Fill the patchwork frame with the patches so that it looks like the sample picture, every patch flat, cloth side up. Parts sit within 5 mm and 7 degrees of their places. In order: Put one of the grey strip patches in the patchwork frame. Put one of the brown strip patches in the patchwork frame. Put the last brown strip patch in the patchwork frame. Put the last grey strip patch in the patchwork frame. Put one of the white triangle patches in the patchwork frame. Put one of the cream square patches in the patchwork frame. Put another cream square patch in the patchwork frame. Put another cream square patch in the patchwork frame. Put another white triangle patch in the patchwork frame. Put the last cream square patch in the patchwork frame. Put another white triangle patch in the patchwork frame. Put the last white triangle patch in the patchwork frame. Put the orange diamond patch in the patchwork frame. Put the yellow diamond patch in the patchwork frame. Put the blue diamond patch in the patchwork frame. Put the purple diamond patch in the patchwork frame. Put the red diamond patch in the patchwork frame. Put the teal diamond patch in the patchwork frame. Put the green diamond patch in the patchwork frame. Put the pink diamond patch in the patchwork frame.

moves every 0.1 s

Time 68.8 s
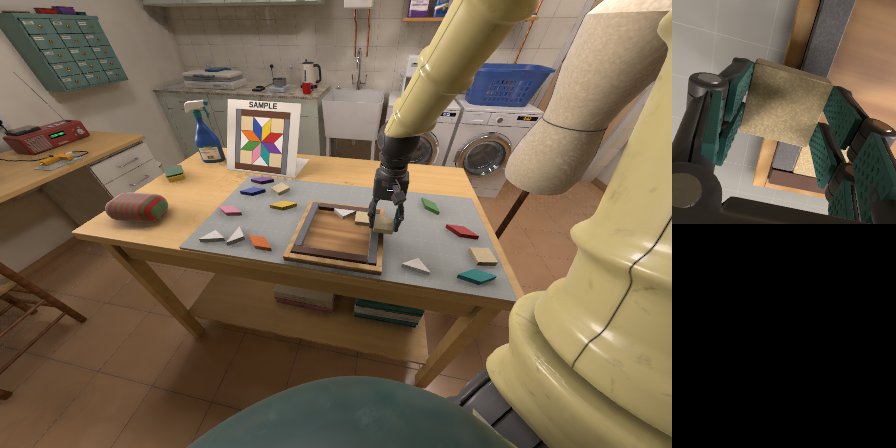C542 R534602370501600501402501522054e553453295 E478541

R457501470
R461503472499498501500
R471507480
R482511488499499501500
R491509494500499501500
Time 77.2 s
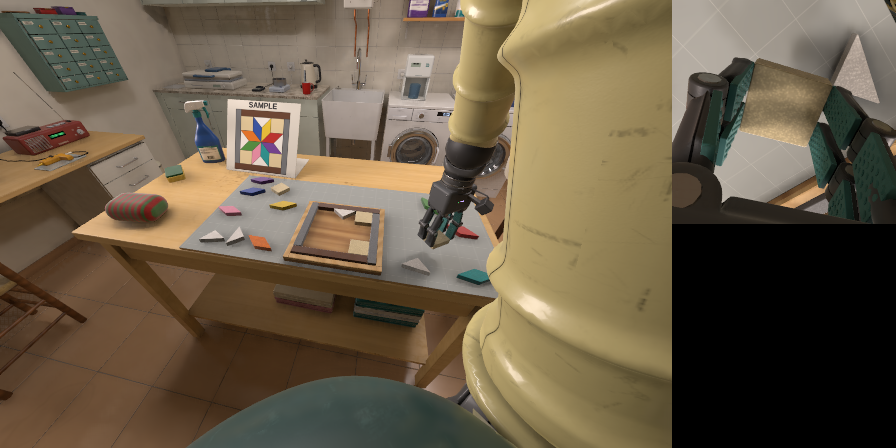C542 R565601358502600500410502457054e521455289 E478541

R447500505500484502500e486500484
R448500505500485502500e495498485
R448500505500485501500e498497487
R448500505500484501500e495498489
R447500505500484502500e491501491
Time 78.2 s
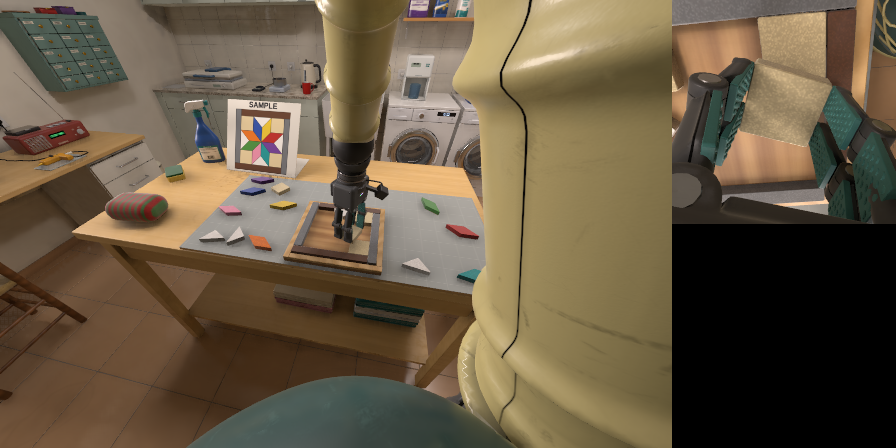C542 R508601363501600500449501414054e509457279 E478541

R448500506500484502500e511498511
R452502505501485501500e505501513
R457506505501485501500e498503513
R470511503500485502500e499504517
R483513502500486501500e503504518
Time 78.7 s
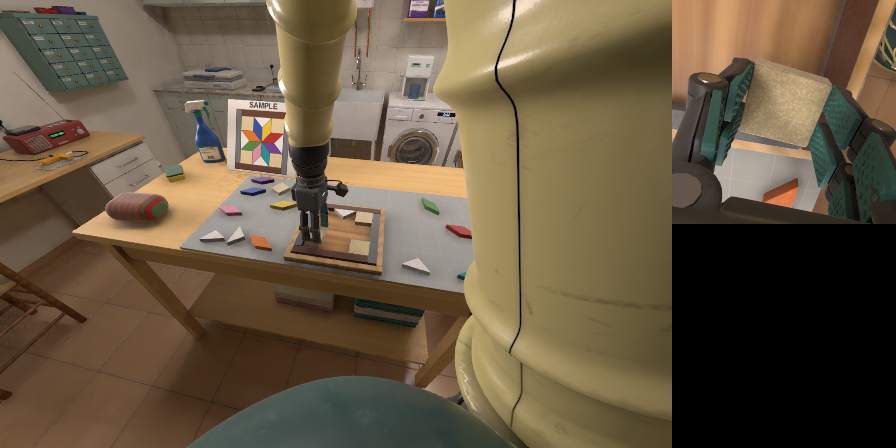C542 R487604365500600500476500403054e509458285 E478541

R493509501500491501500e505502513
R497503501
hold
hold
R500500500
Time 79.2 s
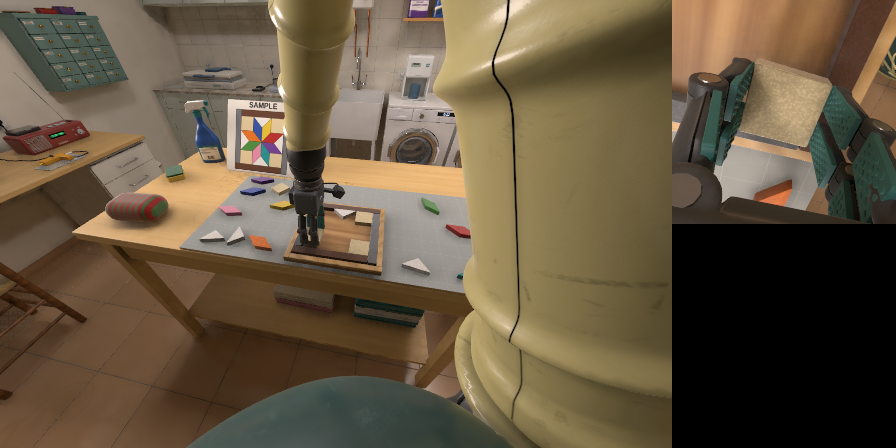C542 R486606365499600500481500402054e510459288 E478541

hold
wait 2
R500500500500499500500
R501500500
hold
hold
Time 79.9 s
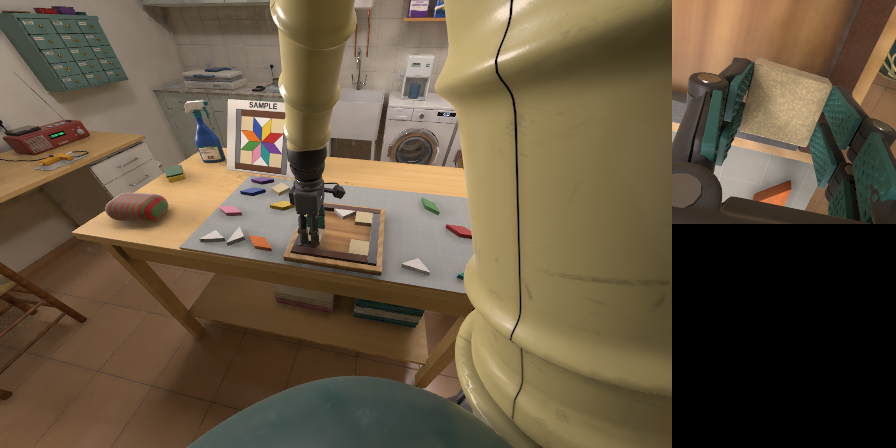C542 R486606365499600500482500402054e510459289 E478541

hold
R500501499
R500503499500500499500
R500505500
R499505500
R499505500
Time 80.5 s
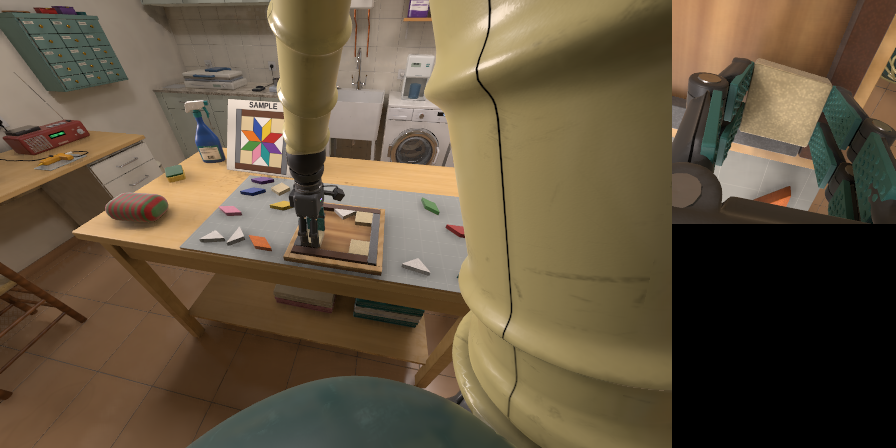C542 R486608365500600500482500402054e509459290 E478541

R500505499
R499505499501501500500
R499505499
R499504499
hold
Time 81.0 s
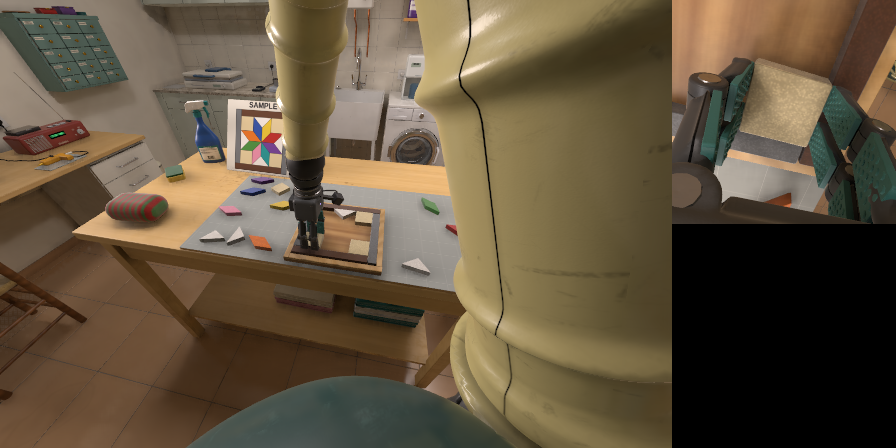C542 R485611365500600501481501402054e508460291 E478541

hold
R500500500
hold
R500500500500500500515
R500500500500500500506
hold
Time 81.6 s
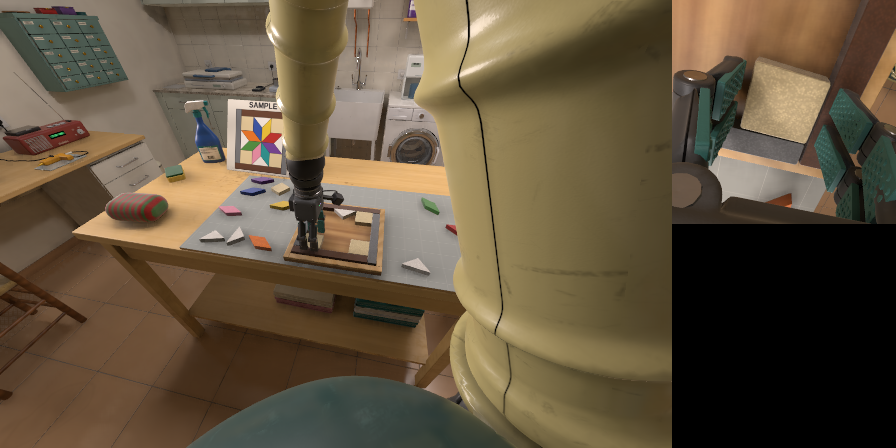C542 R485611365500600501481501402061e508460291 E478541

hold
hold
hold
R496490500
R490482501500500500524e503496489
R476484503e503498497
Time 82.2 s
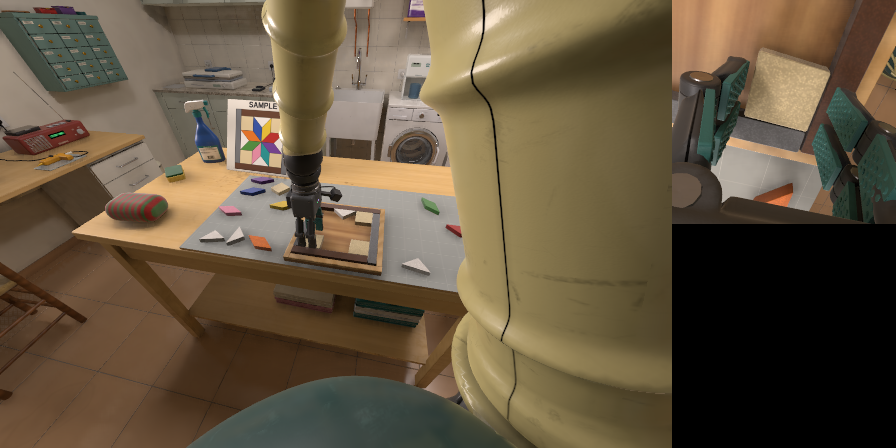C542 R483607365500600501481501402062e508459289 E478541

R461491506e499503508
R452498508e495507516
R448500508499501500500e493510520
R447500507e495511525
R446500508e492512524
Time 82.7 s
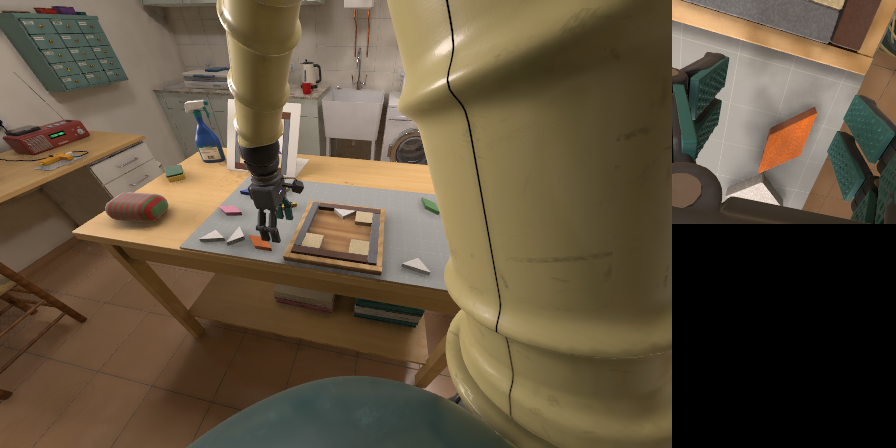C542 R458605368501600500480500402084e505463297 E478541

R447500509e488513522
R447501508501501501500e487515522
R451504507e490516525
R459508506500501501500e487517521
R472512505
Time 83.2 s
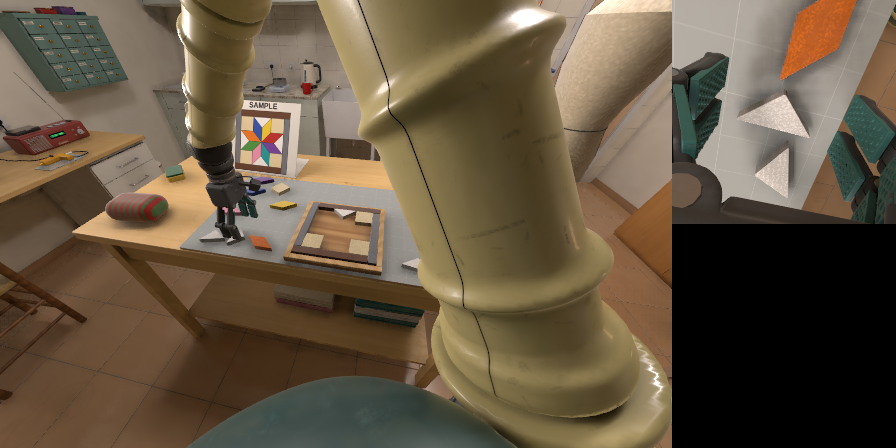C542 R431606372501600501478501402084e497472308 E478541

R483515502
R492510500
hold
hold
hold
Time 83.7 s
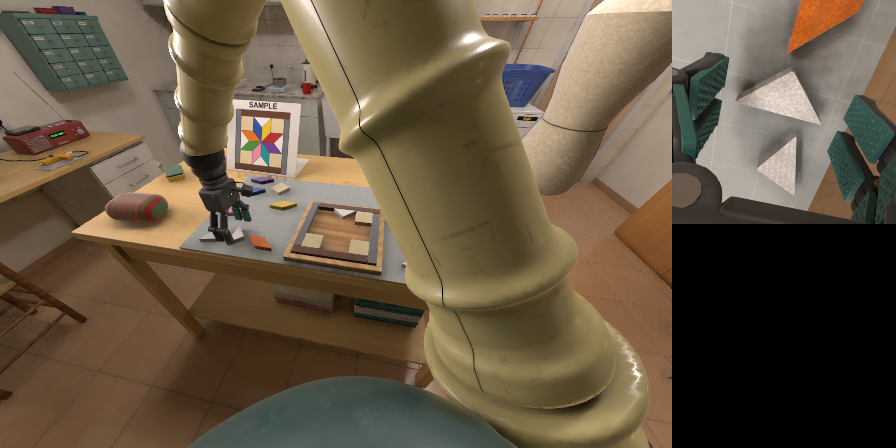C542 R426610373500600501478501402084e494475311 E478541

R501507500
R501514500
R501514500
R500508500
R500503499
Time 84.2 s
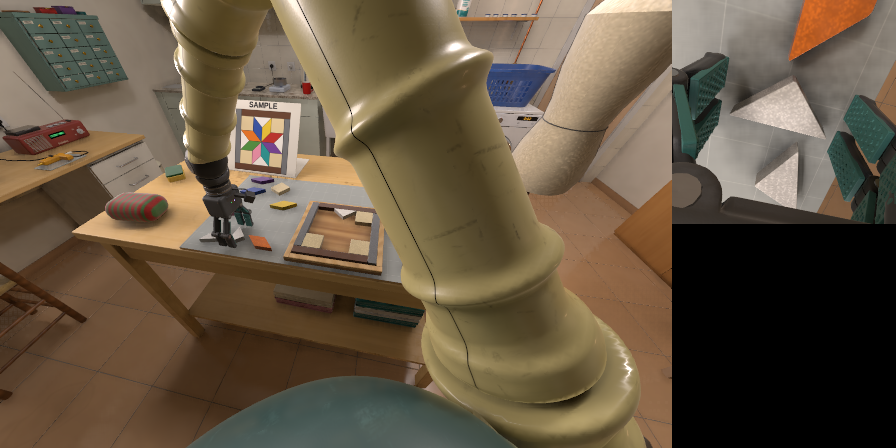C542 R427615373500600501478501402084e492477313 E478541

hold
R500500500
R500499500500500501486
hold
hold
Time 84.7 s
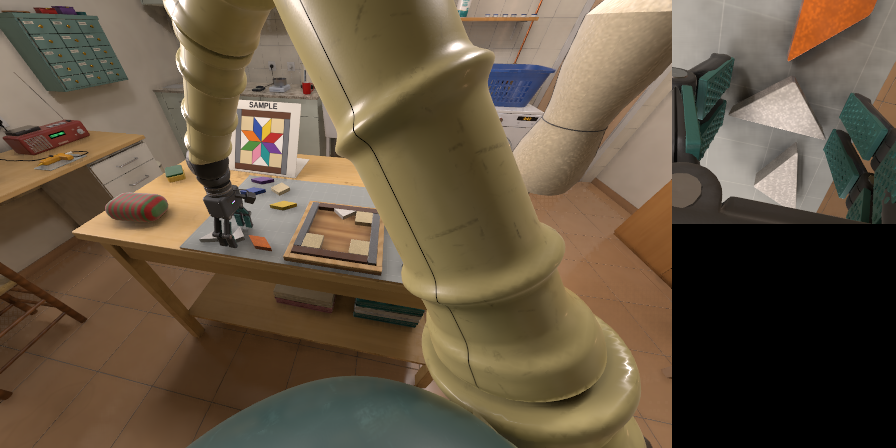C542 R427616373499600501478500402073e493477313 E478541

hold
hold
R500500500500500500496
hold
hold
R500492500
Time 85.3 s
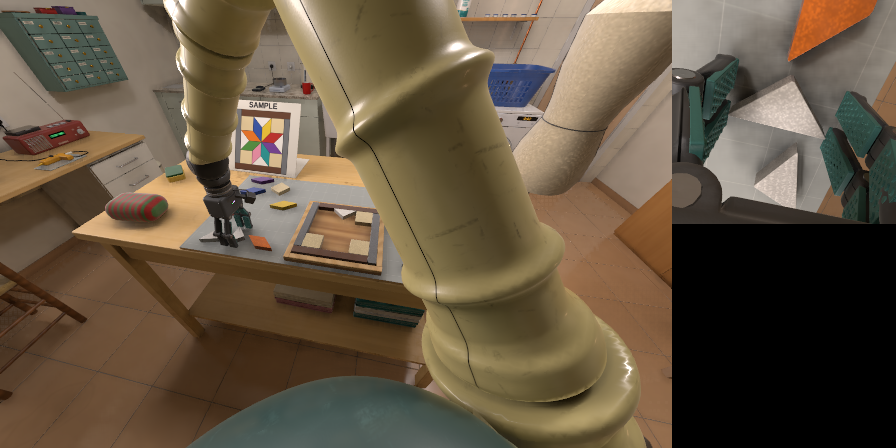C542 R427615373499600501478500402073e493477313 E478541

R501483500
R508475501
R518473502
R532479504500499500500
R542487506
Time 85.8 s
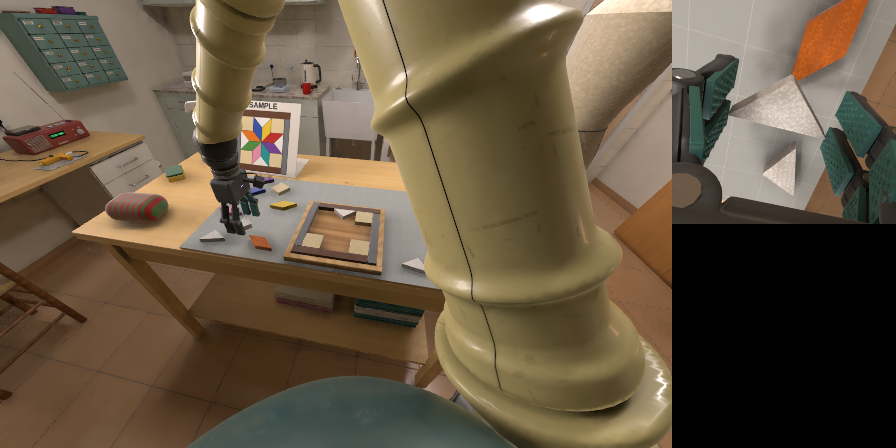C542 R437604374499600501479501402073e502470310 E478541

R547495507
R549499507
R549500507
R550499507500499499500
R549499506
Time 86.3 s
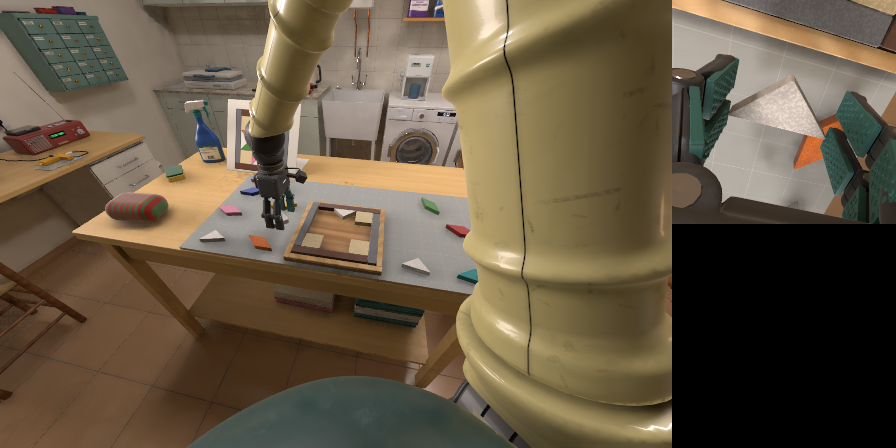C542 R464603379499600501480501402073e521464311 E478541

R549500506e528493499
R545502506e525495499
R538503505e522497501
R527507504e514499504
R516510503e505501506
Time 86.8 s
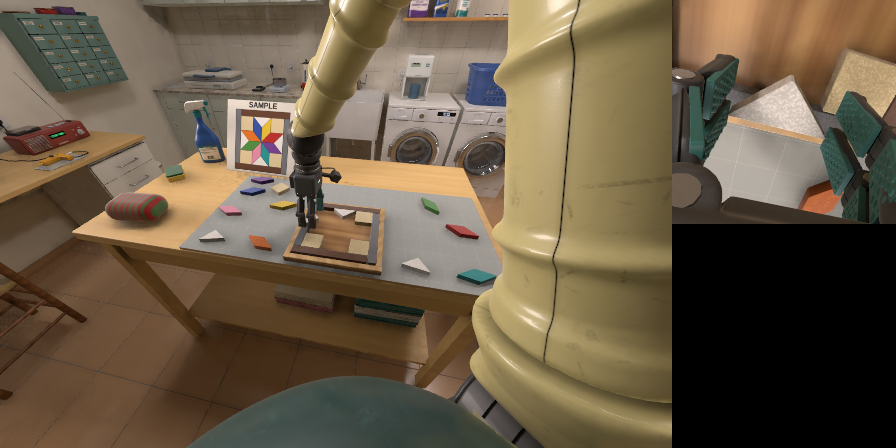C542 R484605382499600501480501402073e534462313 E478541

R507508501e500502504
R503504500500499500500e500501501
hold
hold
hold
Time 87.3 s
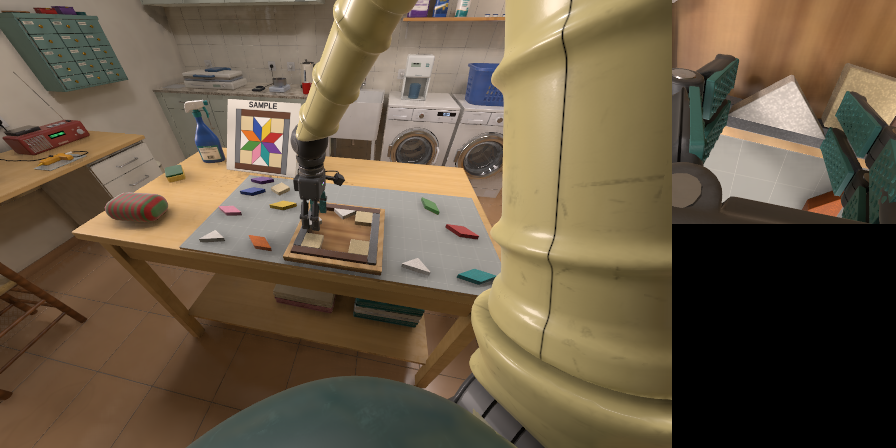C542 R486607382499600501481500402073e535462314 E478541

hold
hold
R500501500
R499503500501500499500
R499504500
R499504500
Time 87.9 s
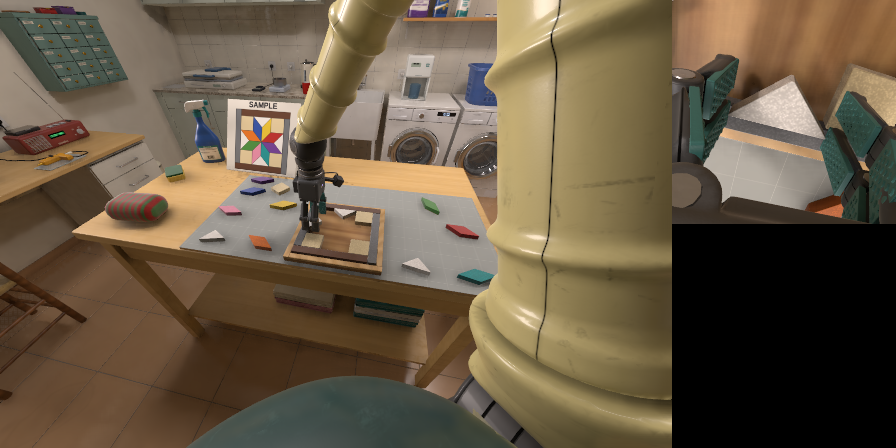C542 R486608382500600502481502402073e533463314 E478541

R500504500
R500505500
R499505500
R498505500
R499504500
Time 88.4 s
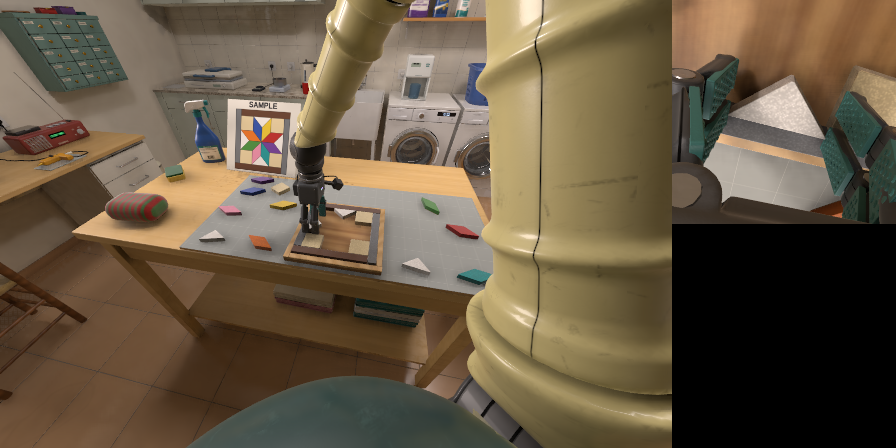C542 R485611382500600502481502402073e532464315 E478541

hold
R499501500
hold
hold
R499500500500501500514
R499500500500501500507
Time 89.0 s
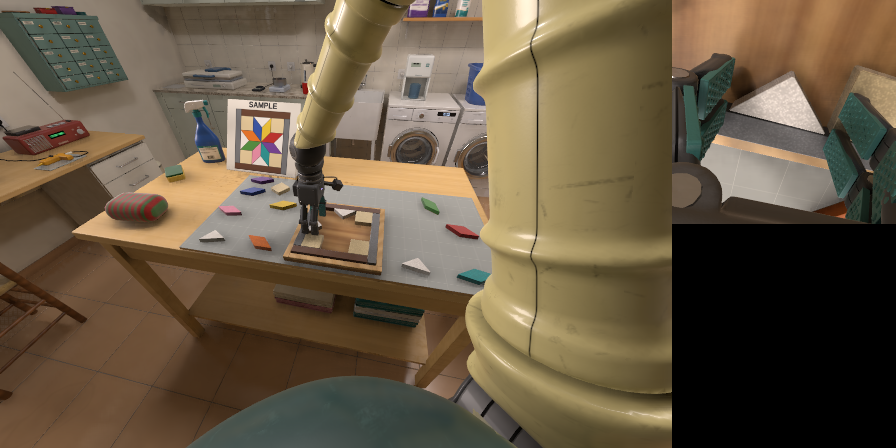C542 R485611382500600502480502402077e531464316 E478541

hold
hold
hold
hold
R499489501500501500500
R496480506500503500484
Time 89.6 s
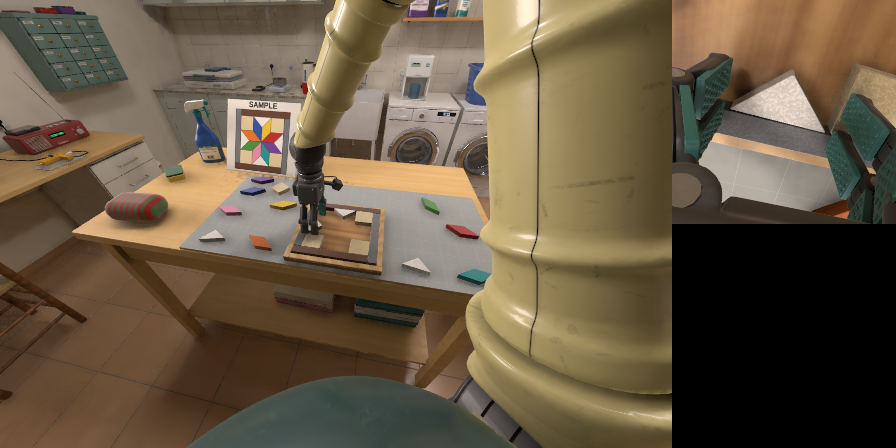C542 R485610382500600502479501402080e532463315 E478541

R488480518500506500500
R479487531500509500500
R473495541499510500500
R471499545500510500500
R471500546500510500500
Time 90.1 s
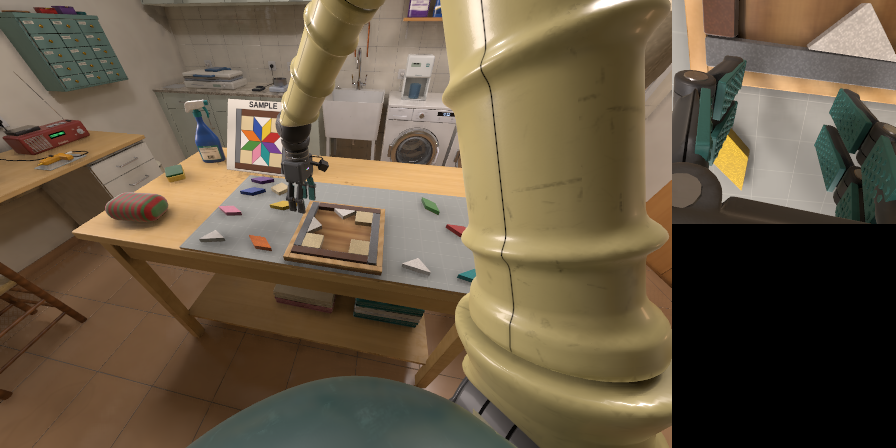C542 R475603397500600501466501406064e524469321 E478541

R470500545500510500500
R470501545501510501500
R470501546501510501500
R471500545501510500500
R471501545501510500500
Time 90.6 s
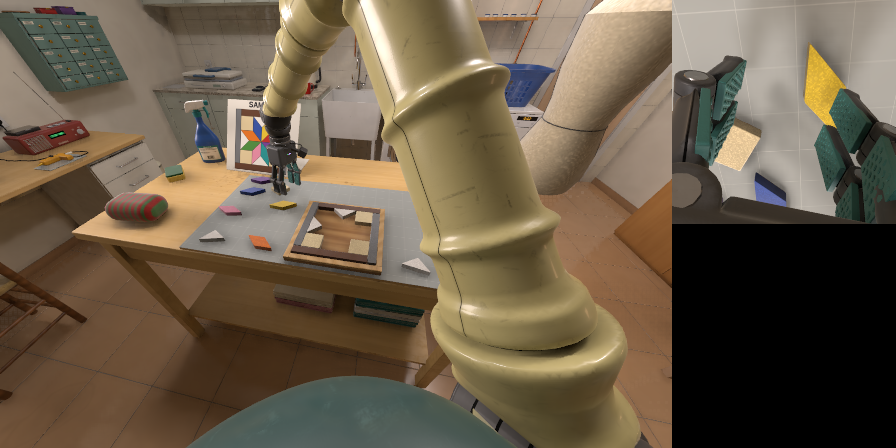C542 R457603424500600500447500415064e509484335 E478541

R473505541501510500500
R477509536501510500500
R484513524501510501500
R491515513501509501500
R497510505501506500500
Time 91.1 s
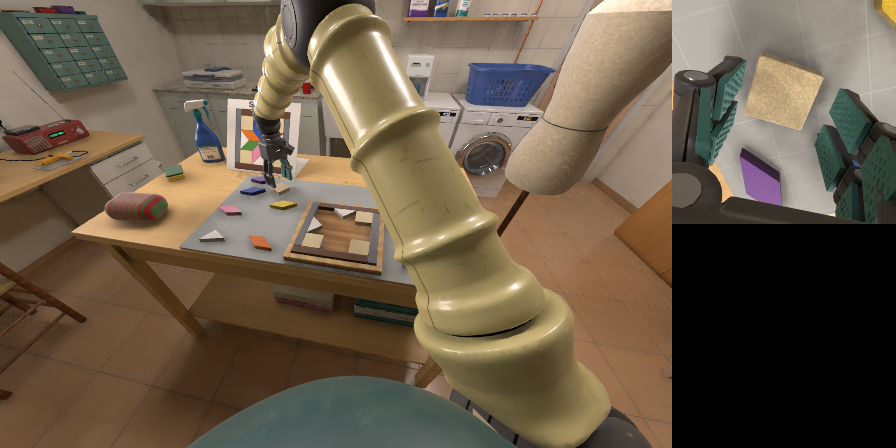C542 R447608440500600500432500426064e499500345 E478541

hold
hold
hold
R500500500
R500501500
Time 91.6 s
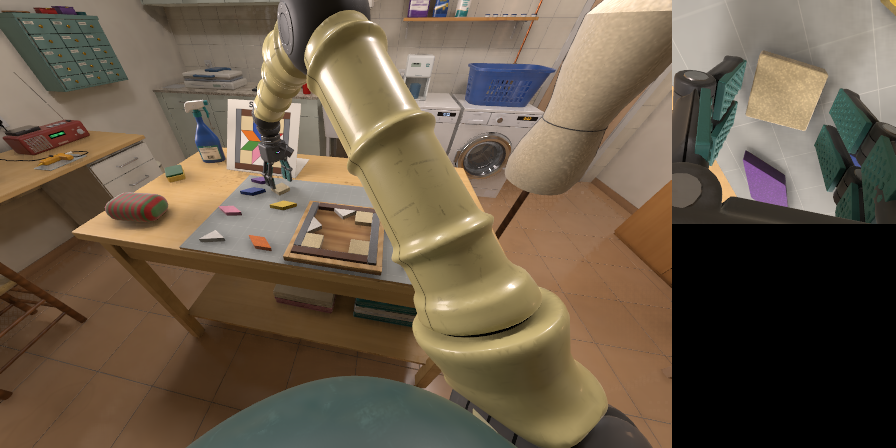C542 R446609441500600501431501428064e499500345 E478541

R500507500
R501513499
R500513500
R500508500
R500503499
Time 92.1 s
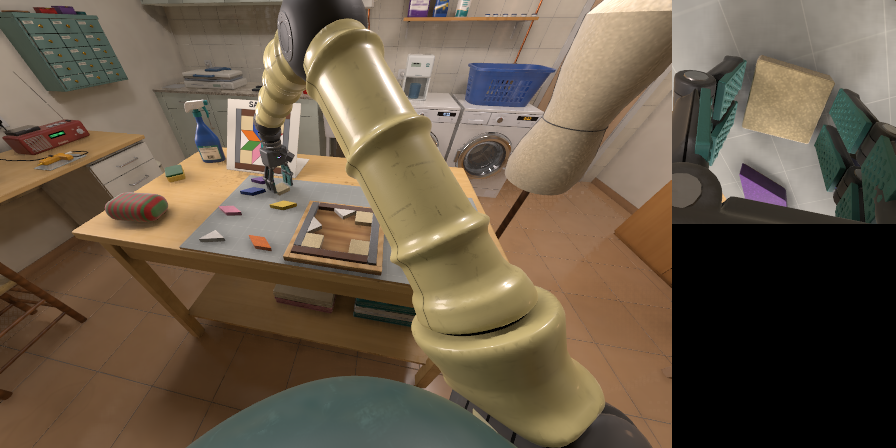C542 R446614441500600501431501428064e498502346 E478541

hold
hold
R500500500500500501486
hold
hold
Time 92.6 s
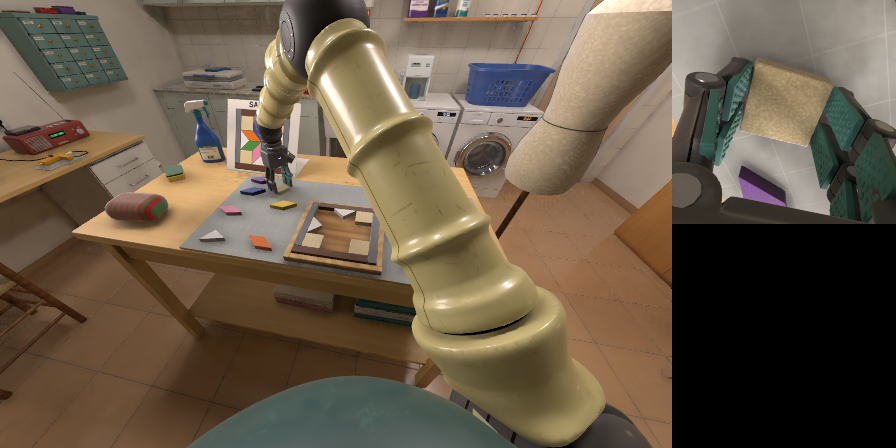C542 R447615441499600501431500428054e499502347 E478541

hold
hold
R500499500500500500495
hold
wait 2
R500492500
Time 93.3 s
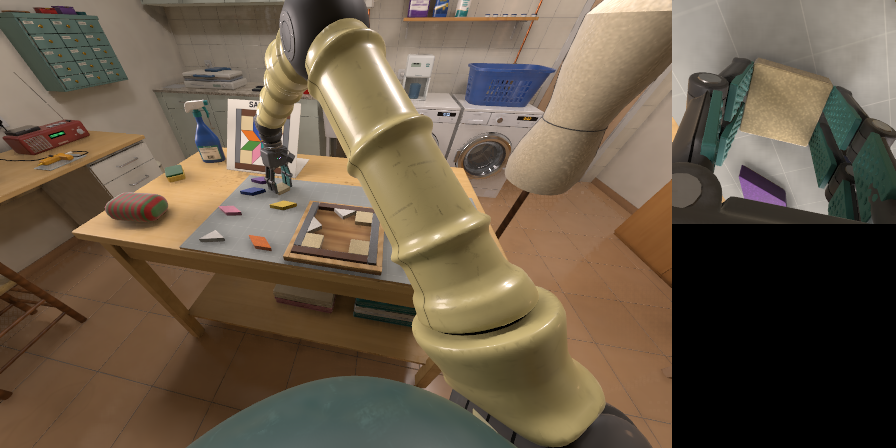C542 R447614441499600501431500428054e499502347 E478541

R501483499
R505475494500506500500
R511474488500512500500
R520479480500515500500
R527486473500516499500
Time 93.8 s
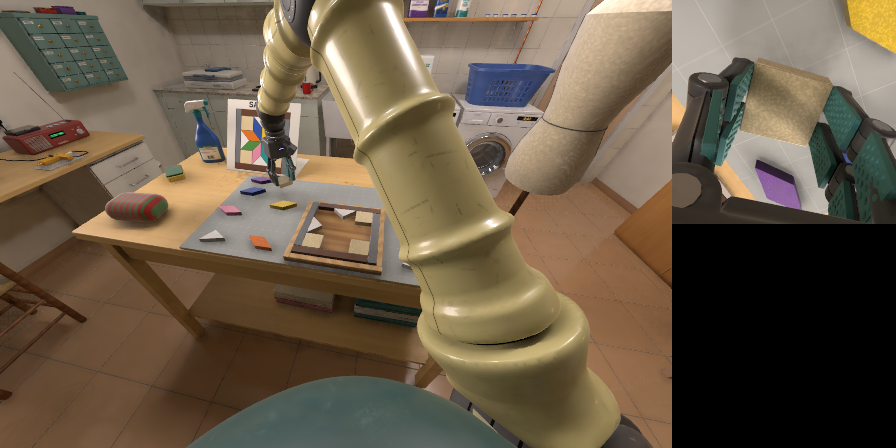C542 R453603434499600501419500441054e501492339 E478541

R531493470500517499500e503471471
R532497469499517500500e503474472
R532499468499517500500e505477474
R533500468499517499500
R532499468500518499500
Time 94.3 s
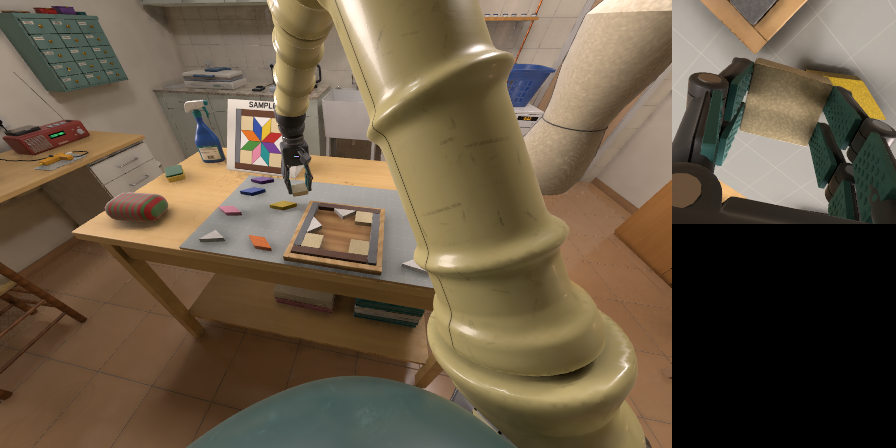C542 R471602417499600502404500471054e504478324 E478541

R532499468500518499500
R532499468499517500500
R532500469499517500500
R529502472499517500500
R523504476499517499500
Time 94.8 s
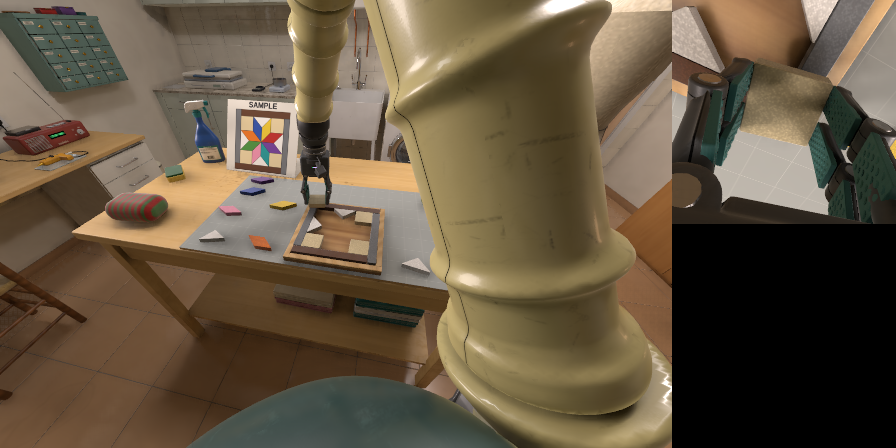C542 R488603401499600501400499504054e507469311 E478541

R517508483500517499500
R510510490500515500500
R505507495499509500500
R502503499
R500501499500501500500
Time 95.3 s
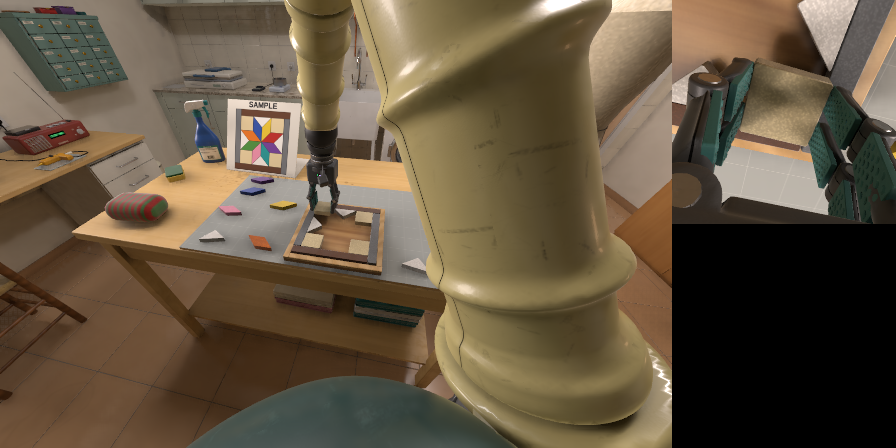C542 R492606397499600501402499522054e504468308 E478541

hold
hold
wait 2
R499502501500499500500
R499504501501498501500
R500505500501498501500
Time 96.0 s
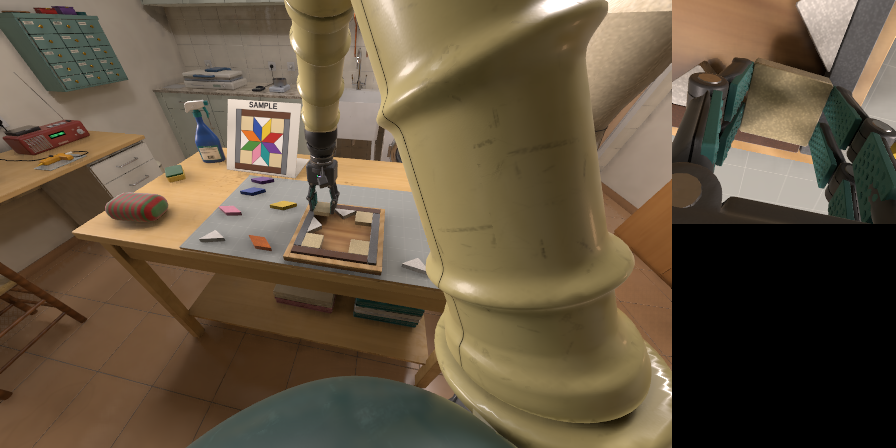C542 R492607397499600502402498520054e505468309 E478541

R500504499
R499504500
R499505501
R500505501500499500500
R500505501
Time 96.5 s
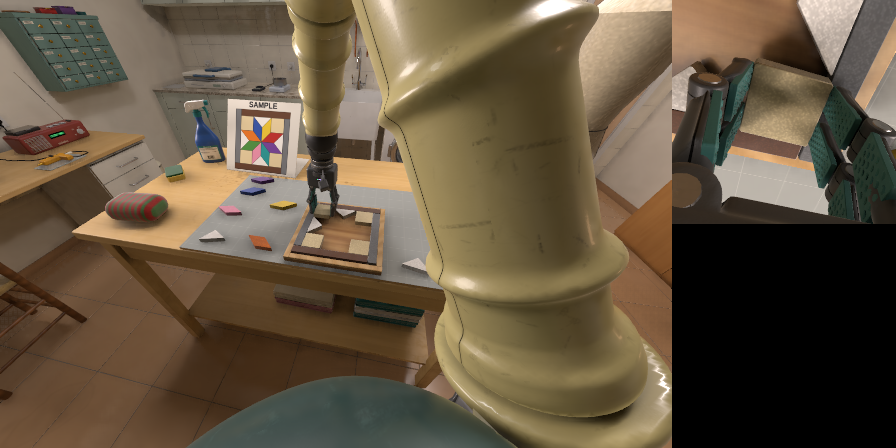C542 R491610398498600502402498519054e505469310 E478541

hold
hold
hold
R500500500500500500515
R500500500500500500506
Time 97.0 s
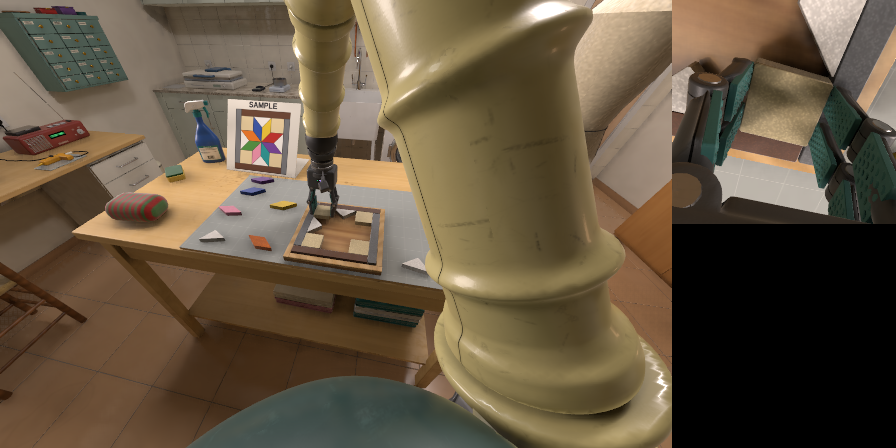C542 R491610398498600502402498519054e505470311 E478541

hold
hold
hold
hold
R497490499
R492482498500499500524
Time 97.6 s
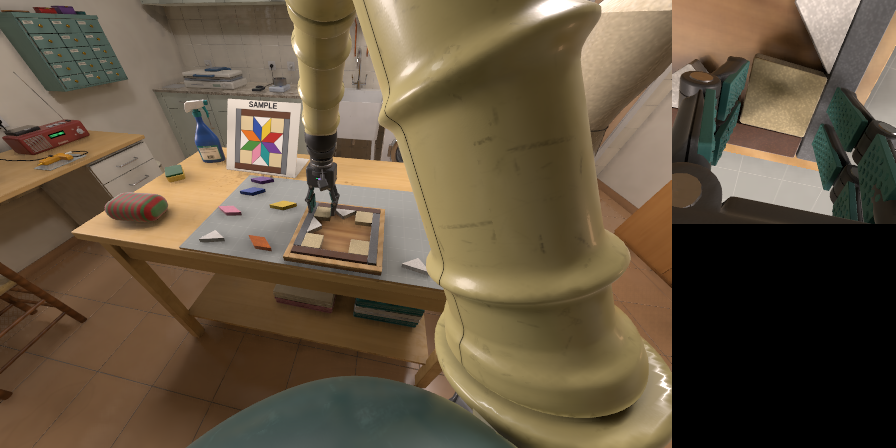C542 R490608397498600502402498519060e505469310 E478541

R480483494500498500500
R467489490500497500500e491498488
R457495488500496499500e491500491
R453498487500496499500e494501497
R452500486499496500500e496502500
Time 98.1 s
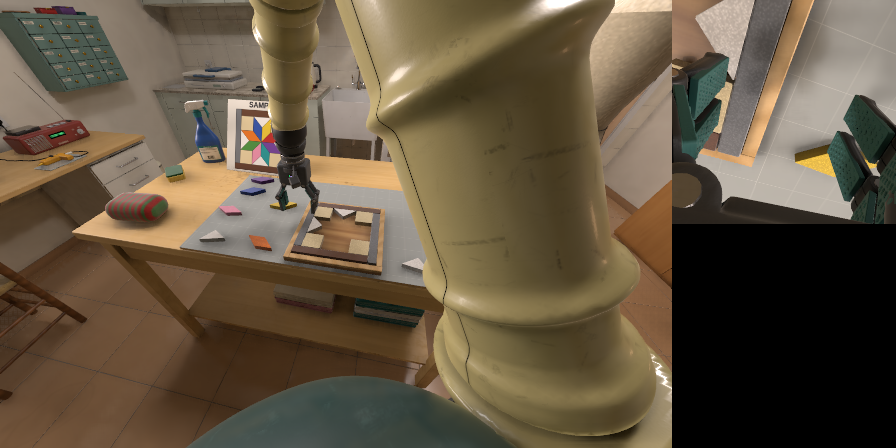C542 R470604392500600502401499512084e501468304 E478541

R451500486499496501500e499502504
R451501485500496500500e501503507
R451500486500496500500e499504507
R451500486500496501500e498505509
R451499486500496501500e498506511
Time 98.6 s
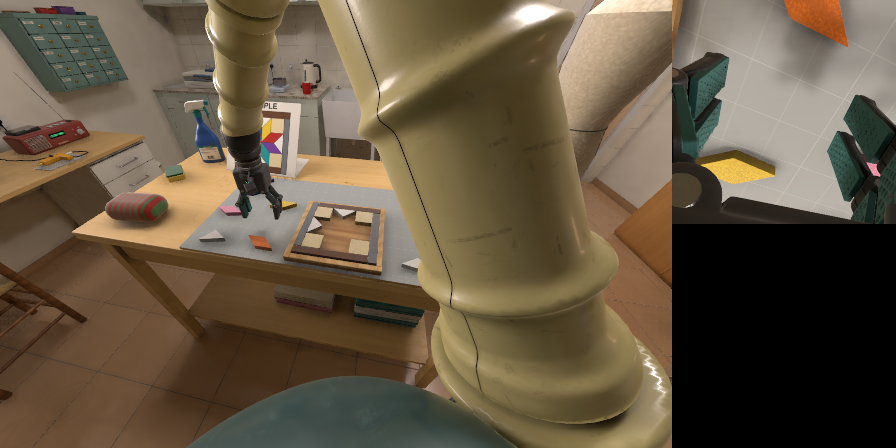C542 R443604384500600502400500505084e499470307 E478541

R452500486499497501500e494508510
R452500486499496500500e492510511
R451501486500496500500e491511512
R453502486500496501500e492513515
R458506488500496501500e489514512
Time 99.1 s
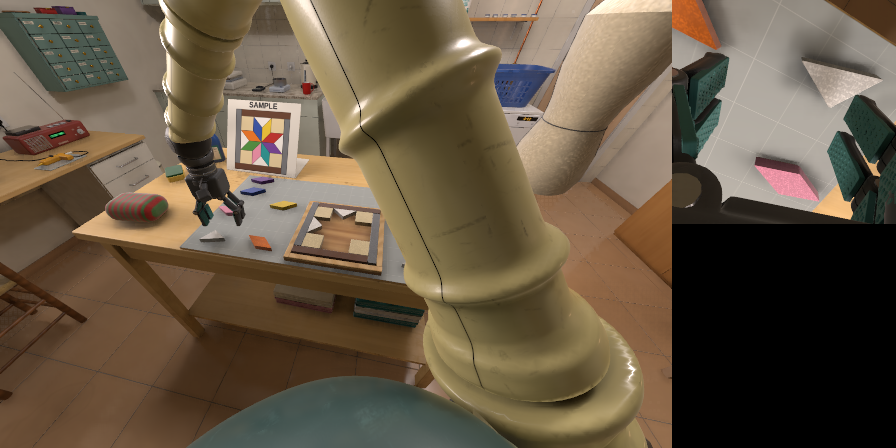C542 R417604376500600501400500498084e494476313 E478541

R465510490500496501500e488515513
R476514493500496500500e494514517
R487514496500497500500e497511515
R496510498e499506507
Re500502502
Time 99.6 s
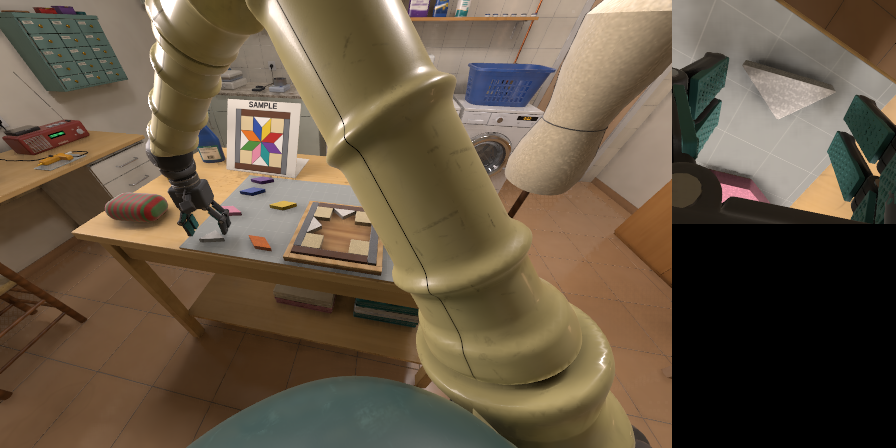C542 R408610373500600501400500493084e489483319 E478541

hold
hold
R500507500499499501500
R500514500
R500513500
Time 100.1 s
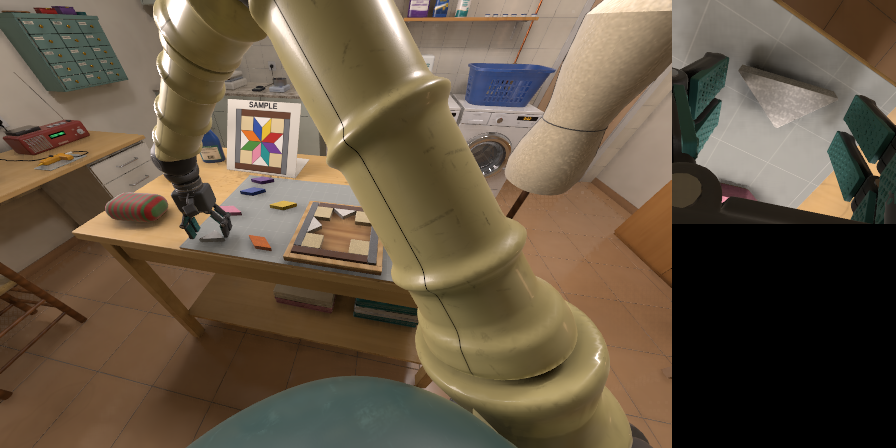C542 R408614373499600500400499492084e489484321 E478541

R500508500
hold
hold
R500500500500500500486
hold
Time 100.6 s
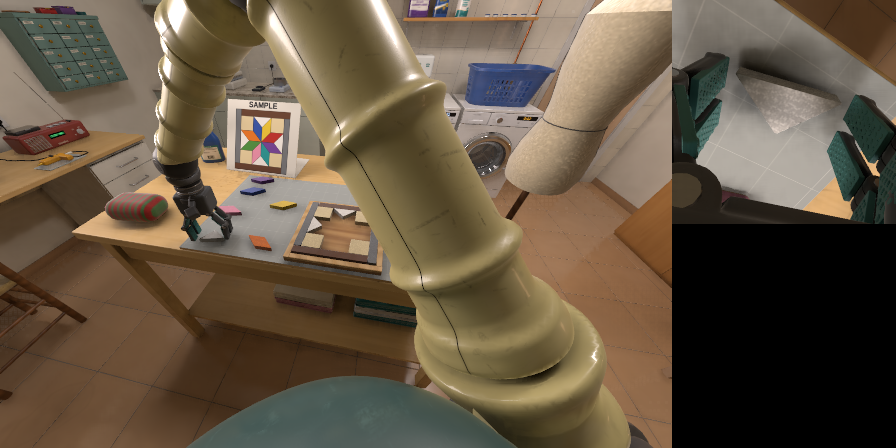C542 R408615373499600500400499492078e489485321 E478541

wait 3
R500500500500500500496
hold
hold
R500490500
R502480500500499500500
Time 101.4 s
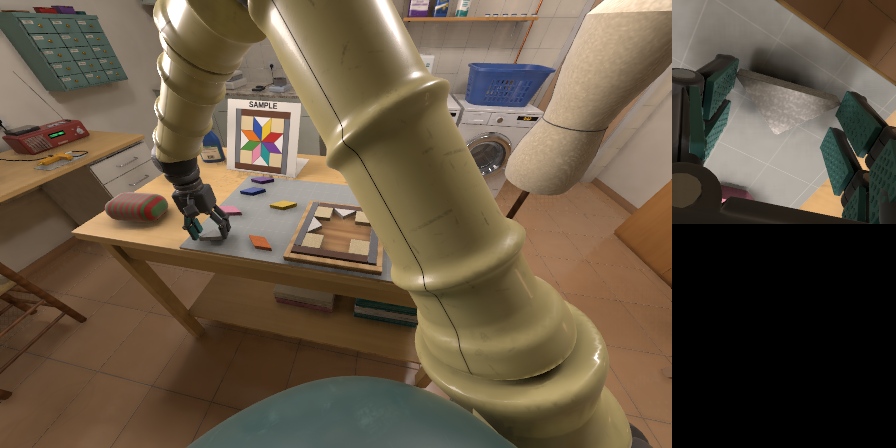C542 R408613373499600500400499492073e489484321 E478541

R512472499500494500500
R524471499500488500500
R539477501500485500500
R549487501500485500500
R554495500500485500500
